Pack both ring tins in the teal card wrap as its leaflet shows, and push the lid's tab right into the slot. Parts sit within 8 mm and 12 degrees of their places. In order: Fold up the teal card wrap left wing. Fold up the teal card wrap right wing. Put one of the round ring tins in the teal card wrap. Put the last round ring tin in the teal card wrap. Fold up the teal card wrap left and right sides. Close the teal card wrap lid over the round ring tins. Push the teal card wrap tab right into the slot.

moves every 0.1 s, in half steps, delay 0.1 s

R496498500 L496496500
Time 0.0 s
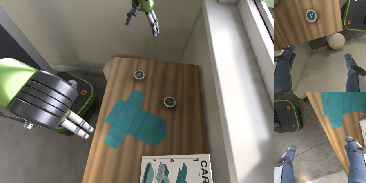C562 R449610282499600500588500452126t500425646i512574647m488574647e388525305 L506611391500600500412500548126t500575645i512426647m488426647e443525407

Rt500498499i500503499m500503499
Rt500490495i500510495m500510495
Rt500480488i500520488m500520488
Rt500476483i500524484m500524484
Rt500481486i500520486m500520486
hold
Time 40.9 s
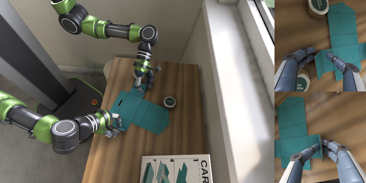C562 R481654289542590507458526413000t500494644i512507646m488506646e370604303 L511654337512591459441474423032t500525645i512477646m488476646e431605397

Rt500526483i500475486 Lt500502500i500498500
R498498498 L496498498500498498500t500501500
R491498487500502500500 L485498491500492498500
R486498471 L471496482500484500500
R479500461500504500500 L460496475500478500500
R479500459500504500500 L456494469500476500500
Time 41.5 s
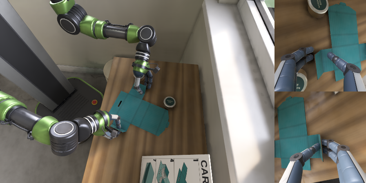C562 R480654287542590507457526413000t500494644i512507646m488506646e369604303 L509654336514591460444474421036t500527645i512474646m488475646e428605397

R479500463500504500500 L460496473498478498500
R484500471 L468496478498482500500
R489500481 L479498487
hold
R498498496 L496500498500498500500
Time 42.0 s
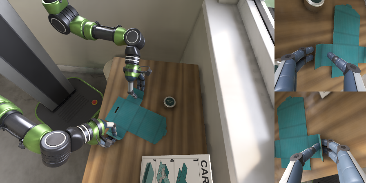C562 R476654280542590506456527414000t500494644i512507646m488506646e368604301 L502653330520590462456474414036t500527645i512474646m488475646e418607400

hold
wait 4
R500498500 L500498500
hold
hold
hold
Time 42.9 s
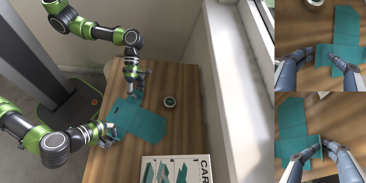C562 R477654279542590506456526414000t500494644i512507646m488506646e368604301 L502653330520590462457474414036t500527645i512474646m488475646e418607400

Lt500496500i500504500m500503500
Li500505500m500504500
Lt500496500
Lt500496500i500505500m500504500
Lt500496500i500505500m500504500
Lt500496500i500505500
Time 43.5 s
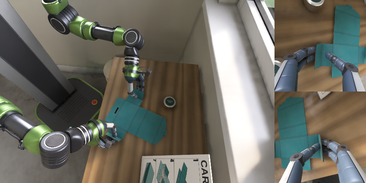C562 R477654279542590506456526414000t500494644i512507646m488506646e368604301 L502653330520590462457474414025t500522645i512480646m488479646e418607400

Lt500496500i500505500m500504500
Lt500496500i500505500m500504500
Lt500496500i500505500
Rt500526484i500474485m500477487 Lt500496500i500505500m500504500
Lt500496500i500505500m500504500
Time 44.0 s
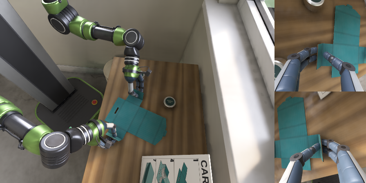C562 R477654279542590506456526414000t500494644i512507646m488506646e368604301 L502653330520590462457474414013t500516645i512487647m488484646e418607400

Lt500496501i500505500
Lt500496500i500506499m500504500
Lt500495500i500506500m500504501
Lt500494500m500504501
Lt500499500i500500499m500505500
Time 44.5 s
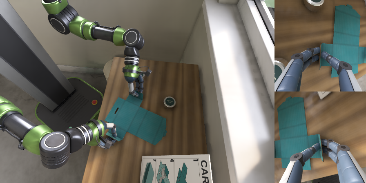C562 R477654279542590506456526414000t500494644i512507646m488506646e368604301 L502653330520590462457474414002t500510646i512493647m488490647e418607400

Li500500499m500506499
Lt500488494i500512495m500509496
Lt500476486i500521490m500516491
Lt500469479i500527485m500521487
hold
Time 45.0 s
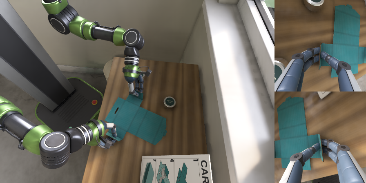C562 R477654279542590506456526414000t500494644i512507646m488506646e368604301 L502653330520590462457474414000t500508645i512494647m488495646e418607400

Lt500471481
Lt500472482
R498494500507502516500 L498494500507500516500
R498486502521502545500 L498486498521500545500
R502478500533500572500 L502482496535502572500
R506478498540500587500 L508482495542502587500
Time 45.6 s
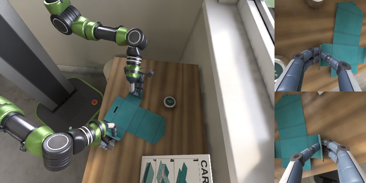C562 R476653279530595512451526416000t500494644i512507646m488506646e372603299 L501652330508594468461473412000t500507644i512494646m488495645e422606398

R508482497538500584500 L512488495540502582500
R508486497531500566500 L510490495532500562500
R504490500521500547500 L506494498523500545500
R502494500516500535500t500525485i500475486m500476486 L502498498518500535500
R504496498514500531500 L504500498514502533500
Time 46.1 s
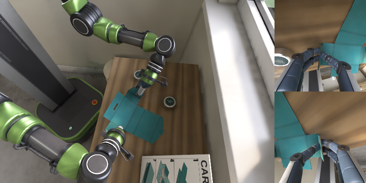C562 R477650279482592534440517422000t500494644i512506645m488507646e399587286 L503650329461592491473479406000t500507644i512494646m488495645e448598386

R506496498514500527500 L504500498512502527500
R500496500505500512500 L502498498505502512500
R492496503495500492500 L494498502497500490500
R484498507486498471500 L486498505486500471500
R481500509479498455500 L482498507479500455500
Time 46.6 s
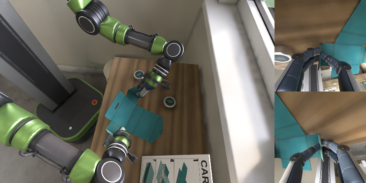C562 R478649279474589538439515422000t500494644i512506646m488507646e408576281 L503650329452588495474481405000t500507644i512494646m488495645e456593383

R481500509476500447500 L482498507474500448500
R483502509474500442500 L484500507472502442500
R484516507465500422500 L482512507463502422500
R482528507453498399500 L482522507451502401500
R477520510444498382500 L475514510442500384500
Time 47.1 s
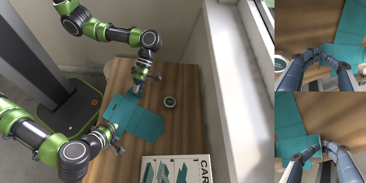C562 R476652280515597519448524418000t500494644i512506646m488507646e385597293 L501651330493597476464475410000t500507644i512494646m488495645e435603392

R473500512441500376500 L471496512440500378500
R469488514446500383500 L469484516444500384500
R465490516451502395500 L467486518451498395500
R465500514456502409500 L467496520456498409500
R465508514460502418500 L467502520462498418500
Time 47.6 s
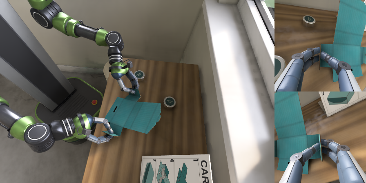C562 R472651282582556488470525408000t500494644i512507646m488506645e349607311 L497649331559556442443478421000t500507644i512494647m488495645e397606408

R472508508474504446500 L477504518474498446500
R484506503491504481500 L491502511491498479500t500473483i500527484
R504504498509502521500 L510500499509498519500
R518502493524500553500 L525498488525500550500
R527502488533500574500 L535496484535500572500
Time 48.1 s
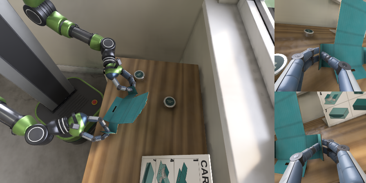C562 R470650283592535482474521406000t500494644i512507646m488506645e342607315 L494649333570536438440483422000t500507644i512493647m488495645e389605411

R531506484540500587500 L537502481542500585500
R531510482542502591500i500473484 L535508484544498589500
R527512482538502584500 L529514488540498582500
R519512487531502566500 L522516493533498566500
R509508491519502545500 L512512497521498545500
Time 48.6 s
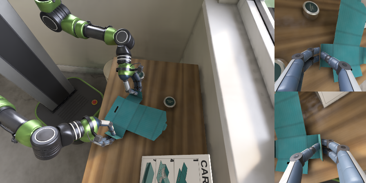C562 R476653280556583500460527413000t500494644i512507646m488506645e359606306 L501652330534583456453474416000t500507644i512494647m488495645e408607404

R504504496512500525500 L504506500512500525500
R500502500505500512500 L500502500
R498502500
hold
L498502500502500500500
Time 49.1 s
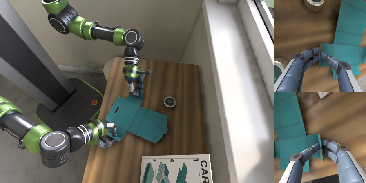C562 R476654279542590506455526415000t500494644i512507646m488506645e368604301 L502653330520590462457473414000t500507644i512494646m488495645e418607400

hold
hold
R496500502498500494500 L496500500498500494500
R489494509481500461500 L484492505481500461500
R477488516465500426500 L471484510463502426500t500473484i500528484m500520489
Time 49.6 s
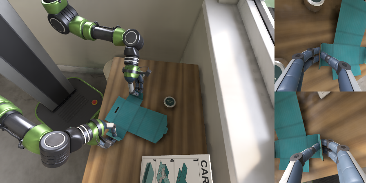C562 R476654279544590505455526414000t500494644i512507646m488506645e368604301 L502653330522590462457474414000t500507644i512494646m488495645e418607400

R465484520455500405500 L457482517454502407500
R457488521453500403500 L453486521453500403500
R459496517456500409500 L457496521456498409500
R463506513458502413500 L463506519458498413500
R465512510460502418500 L467510518460498418500
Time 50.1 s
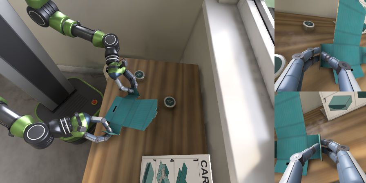C562 R471650283588545485473522406000t500494644i512507646m488505645e345607313 L495649332565545439441481422000t500506644i512494647m488495645e393606410

R470512506472504442500 L475510516474496442500
R482510501486504473500 L489508509488496473500t500474484i500529482
R502504496507502516500 L506502498509498513500
R516500493523500551500 L521498489523500549500
R525496488535500574500t500524486i500473483m500479487 L533496484535500572500
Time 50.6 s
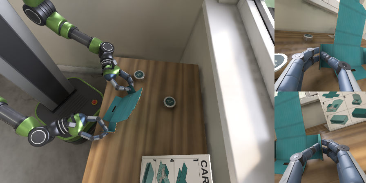C562 R468650284596520481477518404000t500494644i512507646m488505645e342607315 L492649334574521436438486423000t500506644i512493647m488495645e389604411

R529498484540500585500 L539498483542500583500
R533502482540502591500 L543504483544500589500
R533506480540502589500 L541508485544498589500
R529512482538504586500 L535514488544498585500
R521512487533502572500 L523516490535498570500
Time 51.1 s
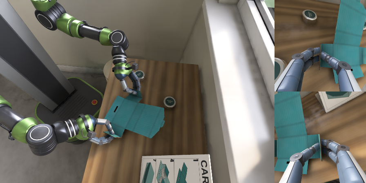C562 R474652281566575495464526411000t500494644i512506646m488505645e353607309 L500651330543575450449475418000t500506644i512494647m488495645e402607406

R512510493521502549500 L514512495523498549500
R504504498512502527500 L504506500514498525500
hold
R498502502502500504500
hold
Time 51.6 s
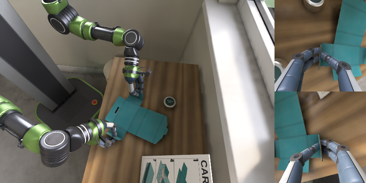C562 R476654279542590505455526415000t500494644i512506645m488506645e368604302 L502653330521590463457474413000t500506644i512494646m488495645e418607400

hold
hold
R500500502t500513494i500486493m500488494 L496500498t500486493i500515492m500510495
R500498502t500501500i500499500m500499500 L496496498t500499500i500501500m500501500
R500486500t500498500i500501500m500501500 L498486500t500501500i500499500m500499500
R500472496t500497500i500502500m500502500 L500472502t500503500i500498500m500498500
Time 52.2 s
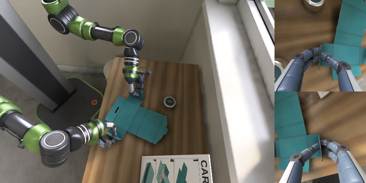C562 R476654279542591505455526415000t500493645i512506646m488507646e368604301 L502653330521591463457474413000t500507644i512493647m488494645e418607400

R498446496t500497499i500503499m500503499 L502448504t500503499i500497499m500497499
R496422496502498500500t500492500i500508500m500508500 L508428501500500502500t500508500i500491499m500491500
R495402490512494505500t500483501i500517501m500517501 L542426493513502507500t500518501i500482500m500483501
R497396478525488510500t500480501i500519501m500519501 L581434480525502514500t500524501i500476500m500476501
R495410458535484516500 L616454468535504518500t500527501i500474500m500472501
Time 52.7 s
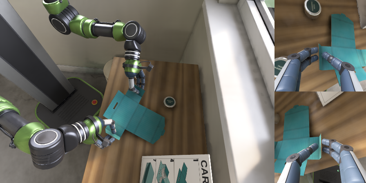C562 R476642279541591507456527415015t500484645i512515646m488515646e369604301 L504643330520591464457475413015t500517645i512484646m488485646e421607398

R492440442539482517500i500508500m500508500 L632474459538504522500t500525500i500475500m500473500
R488492441541482517500 L633492455537504520500
R484542447539482515500 L625502453537502520500
R486564465533484514500 L602510461531502516500m500496500
R491562479525488510500 L574516473525502510500
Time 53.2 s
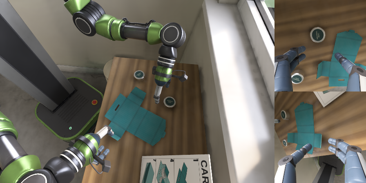C562 R475634269528589536462545419044t500469645i512530646m488529646e382596287 L530639322505599489457492410080t500549645i512453647m488452646e456592381

R495540490 L543516485514502505500
R498520496506498504500 L518510495506500502500
hold
R498500502500500500500
hold
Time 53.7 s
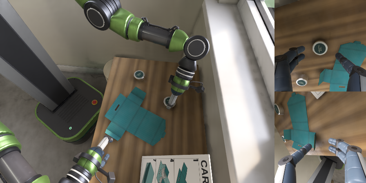C562 R473642266522585548463552423044t500469645i512530646m488530646e387591280 L540641318499600500457500410082t500550645i512452647m488451647e470579373

hold
L498520500500504500500
R498498500 L496542500500506500500
L496558500500508500500
L496560500500508500500
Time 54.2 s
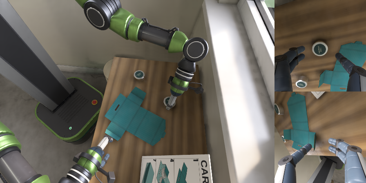C562 R473643266522585548463552423044t500469645i512530646m488530646e387591280 L540644318499600500456500410082t500550645i512452647m488451647e470579373

L498552500500508498500
L496542502
L496526502500504498500
hold
hold
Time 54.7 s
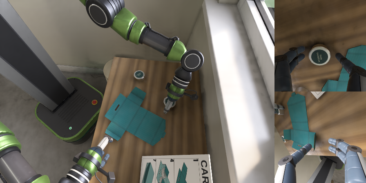C562 R473642266522585548463552423044t500469645i512530646m488530646e387591280 L540655318500600500451500413082t500550645i512452647m488451647e473575371

L498498502
hold
hold
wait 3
L494496502
hold
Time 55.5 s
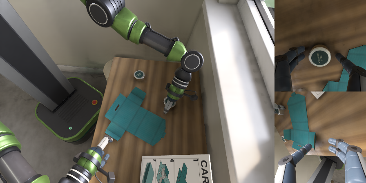C562 R473642266522585548463552423044t500469645i512530646m488530646e387591280 L540656318500600500451500413082t500550645i512452647m488451647e474574371

hold
hold
Lt500495500i500504500m500504500
Lt500488500i500512500m500512500
Lt500488500m500512500
Lt500488500i500512500m500512500
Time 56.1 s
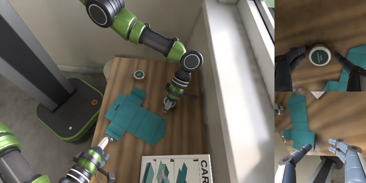C562 R473642266522585548463552423044t500469645i512530646m488530646e387591280 L539656319500600500451500413073t500545645i512455647m488455647e473575371

Lt500497500i500502500m500502500
Lt500486497i500511498m500510498
Lt500496500i500505500m500505500
Lt500488498i500510499m500510499
Lt500481495i500515497m500516497
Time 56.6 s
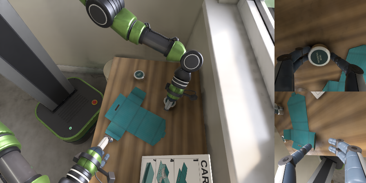C562 R473642266522585548463552423044t500469645i512530646m488530646e387591280 L539656319500600500451500413049t500532645i512467646m488466646e473575371

Lt500480494
L494490498t500482495i500515497
L485454493t500486497i500513498m500513498
L471416486t500488498i500511498m500512498
L444396476t500489498m500511498
